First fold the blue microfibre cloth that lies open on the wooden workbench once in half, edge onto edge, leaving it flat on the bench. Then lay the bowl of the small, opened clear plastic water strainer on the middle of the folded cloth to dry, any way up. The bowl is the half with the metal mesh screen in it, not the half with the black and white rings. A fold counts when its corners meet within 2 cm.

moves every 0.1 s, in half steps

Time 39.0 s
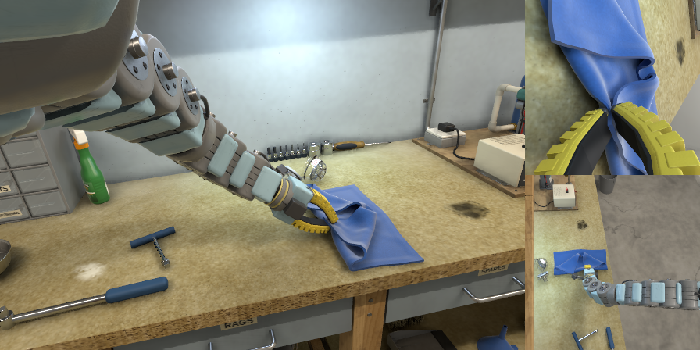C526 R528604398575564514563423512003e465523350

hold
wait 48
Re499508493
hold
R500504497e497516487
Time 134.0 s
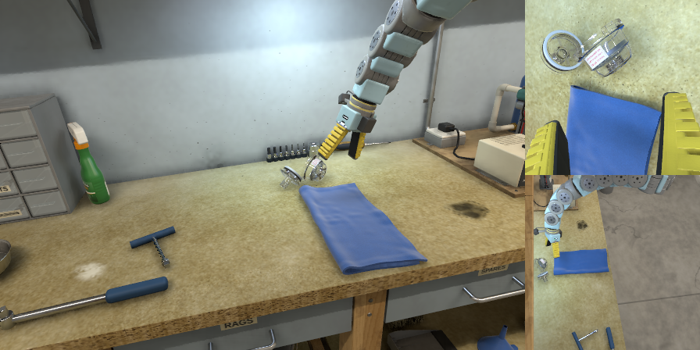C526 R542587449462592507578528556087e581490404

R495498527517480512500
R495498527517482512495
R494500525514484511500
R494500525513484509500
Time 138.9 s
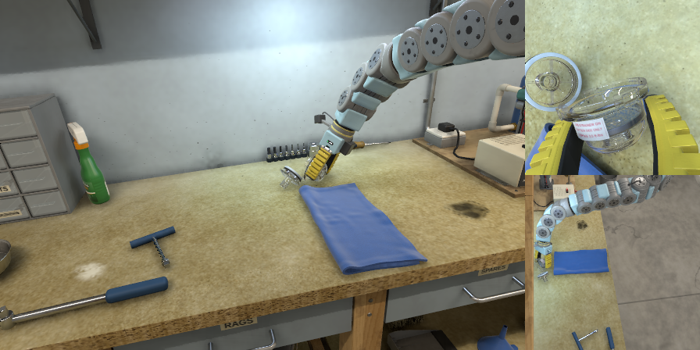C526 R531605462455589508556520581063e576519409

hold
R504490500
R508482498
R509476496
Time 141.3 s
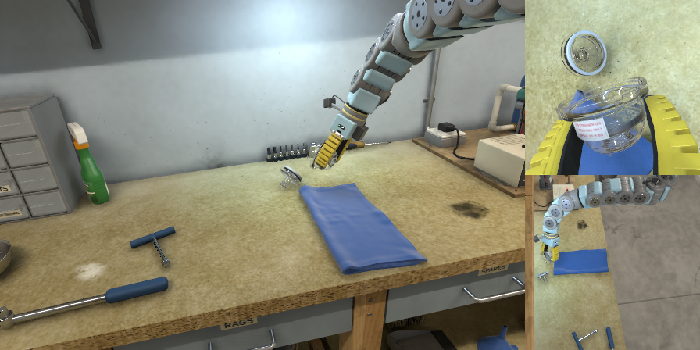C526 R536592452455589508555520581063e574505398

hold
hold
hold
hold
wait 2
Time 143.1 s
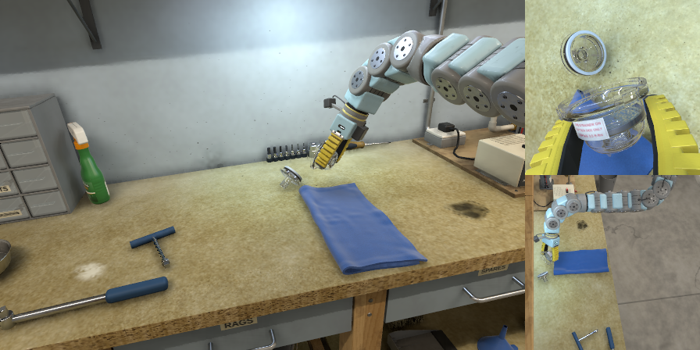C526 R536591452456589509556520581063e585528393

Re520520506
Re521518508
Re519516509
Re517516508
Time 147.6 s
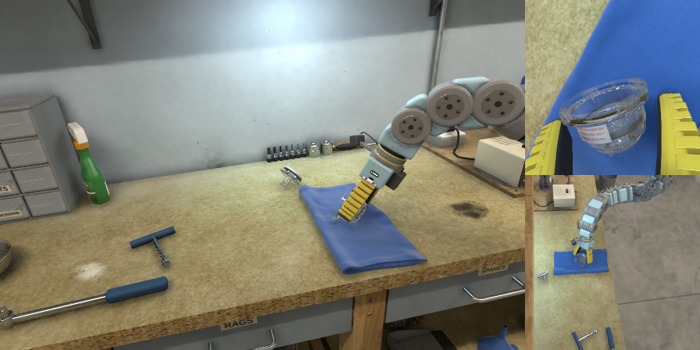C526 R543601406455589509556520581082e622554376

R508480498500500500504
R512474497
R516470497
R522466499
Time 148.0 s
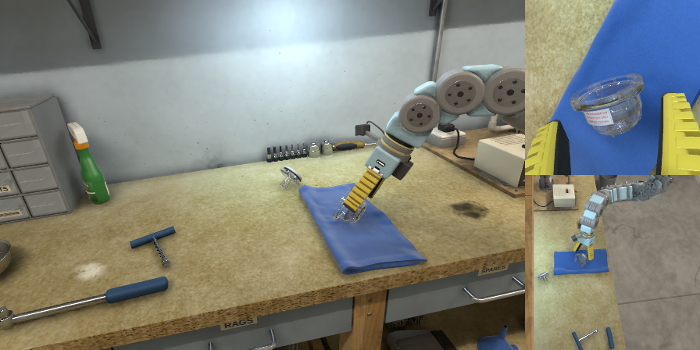C526 R545596406455589509556520581086e625551377

R523464498500500500504
R522460496
R523458493
R522460496
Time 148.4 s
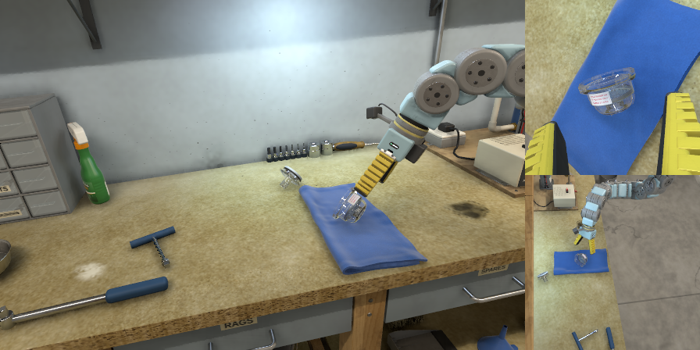C526 R551585405455589510556519581090e630547378

R518464496e518468514
R514468498e522458514
R514472498
R512480497
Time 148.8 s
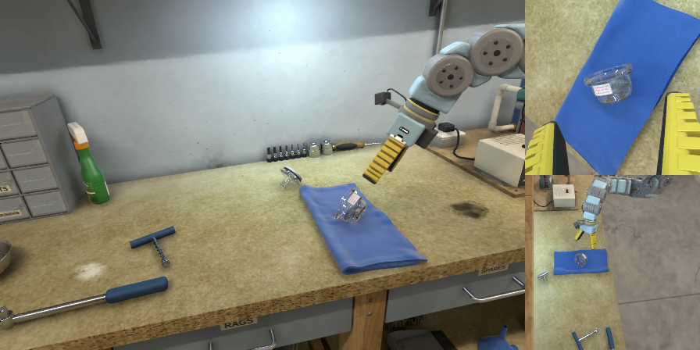C526 R554579404455589510556519581090e634540380

R508486498
R504492500
hold
hold
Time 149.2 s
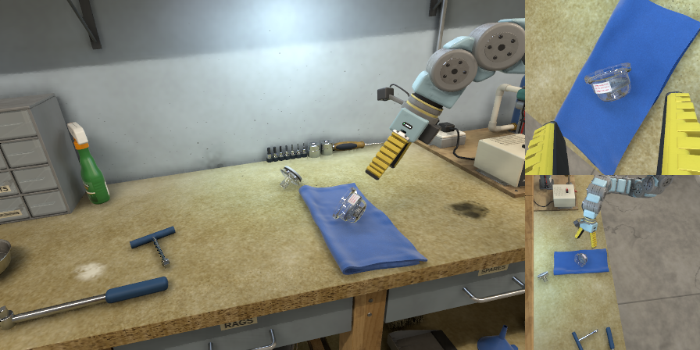C526 R555577404455589509556520581090e635539381

hold
hold
hold
hold
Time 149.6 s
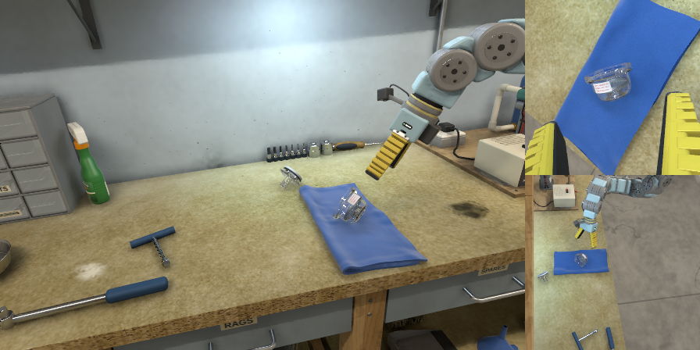C526 R555577404455589509556520581090e635539381

hold
hold
hold
hold
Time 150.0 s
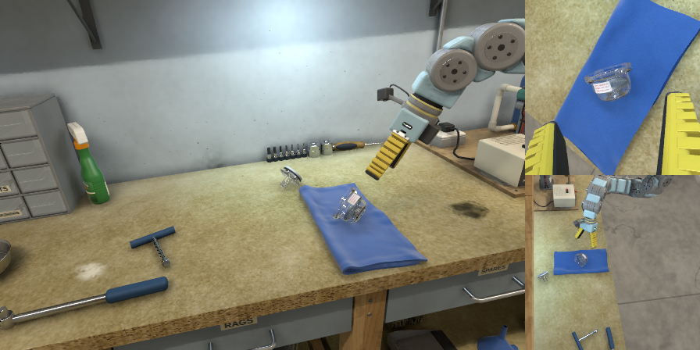C526 R555577404455589509556520581090e635539381

done
